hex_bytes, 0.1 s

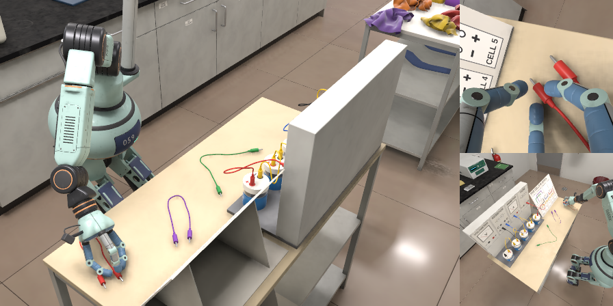R -264 960 767, 48 65 -58, -41 76 50, 24, tips 0 -20 147, 17 10 146, -17 10 147. Base. Camera 984, 1 61 79, 100 -2 0

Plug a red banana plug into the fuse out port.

80180B809800800800D51800800800800800800800800800800800800
